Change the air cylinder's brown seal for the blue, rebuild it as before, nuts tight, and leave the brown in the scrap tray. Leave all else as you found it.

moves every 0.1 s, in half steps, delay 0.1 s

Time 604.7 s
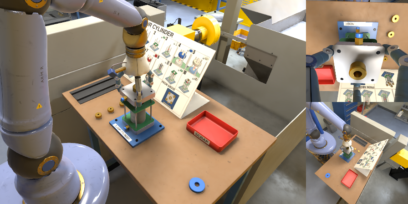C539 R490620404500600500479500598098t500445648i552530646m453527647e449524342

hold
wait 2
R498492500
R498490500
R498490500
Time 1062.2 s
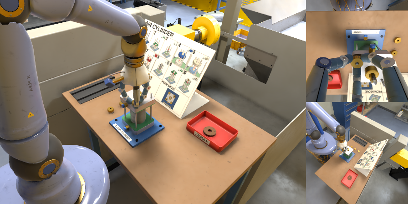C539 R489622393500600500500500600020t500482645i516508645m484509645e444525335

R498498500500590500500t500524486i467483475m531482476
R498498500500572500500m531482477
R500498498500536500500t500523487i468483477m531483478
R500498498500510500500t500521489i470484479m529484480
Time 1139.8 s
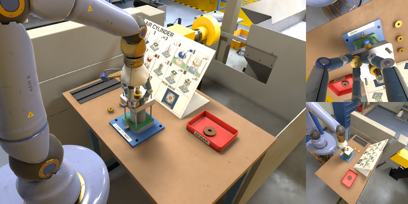C539 R489622393500600500503500600020t500481646i514509645m483509645e444525335

R502498500500420498500t500522487i476485482m528485480
R502496500500452500500t500522488i476485483m527485482
Rt500521488m526485482
R502498502
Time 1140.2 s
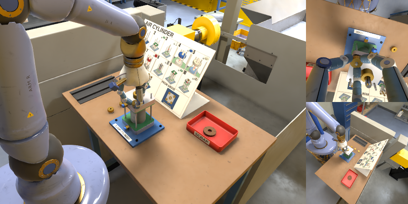C539 R489622393500600500456500590020t500482645i514508645m484510645e444525335

hold
Rt500515493i483490490m519489489
Rt500505498i495497497m506497497
Rt500499500i501500500m499500500
Rt500499500i501501500m499501500
Rt500499500i501501500m499501500
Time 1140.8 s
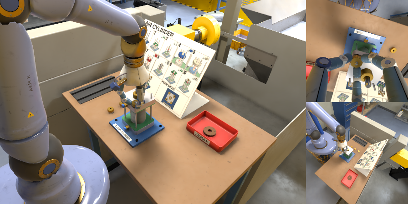C539 R489622393500600500456500590024t500479646i517510646m482510646e444525335

Rt500498500i501501500m498501500
Rt500498499i501501499m498501500
Rt500498499i501501499
Rt500499500
Ri502501500m499501500
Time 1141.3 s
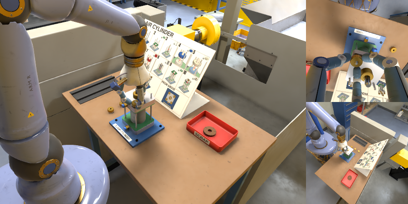C539 R489622393500600500457500590028t500477645i518510645m480511646e444525335

R500498500500508500500t500499500i503502501m498501500
R498498500500542500500t500498501i503502502m498501501
R498500498500576500500i503501502
R500500498500590500500i502501501m499501501
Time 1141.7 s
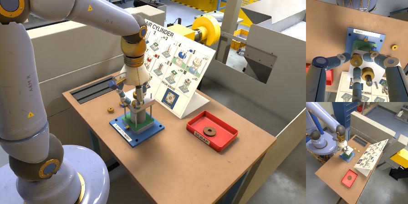C539 R489622393500600500477500597033t500475646i521512646m479512646e444525334

R502500498500594500500
R502498498500592500500
R500498498500580500500
R500498500500548500500
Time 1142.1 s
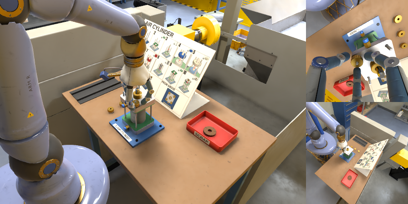C539 R489622393500600500545500589035t500474647i522513647m478513647e443525334

R500500500
hold
hold
Rt500503500i497498500m503498500
Rt500505500i496497500m504497500
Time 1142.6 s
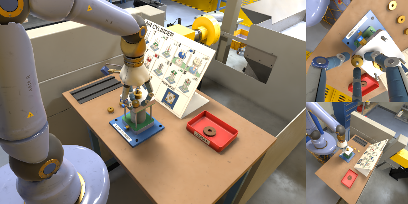C539 R489622393500600500557500582035t500475647i522513647m478513647e444525334

Rt500505500i496497500m505497500
Rt500501499i498499499m502499499
Rt500511495i486492493m514492493
Rt500519490i476486485m524486485
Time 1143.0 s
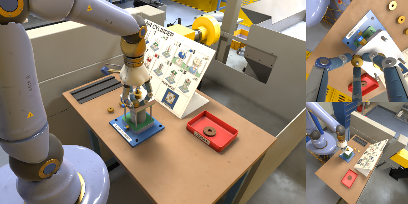C539 R489622393500600500556500583025t500479646i518510646m482510646e444525334

R500500500500492500500t500526486i468482477m531482477
R498498500500458500500t500526485i467481475m532481475
R498498500500424500500i469482476m531482476
R500498500500410500500t500523487i472481479m530485479
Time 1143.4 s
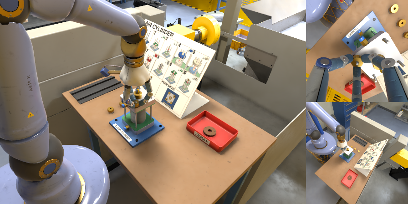C539 R489622393500600500537500593019t500483645i514511645m484507645e444525334

R500498500500406500500t500521488i476480481m530488480
R500498500500408500500t500520489i478480483m529490482
R500500500500420500500t500519490i479480484m528491483
R498500500500452500500i479481484m527491484
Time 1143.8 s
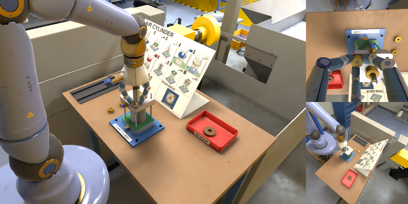C539 R489622393500600500469500595019t500482645i514511645m484507645e444525334

Ri479481484
Rt500518491i480482485m526491485
Rm525491485
R498500500t500513494i485488491m518493491
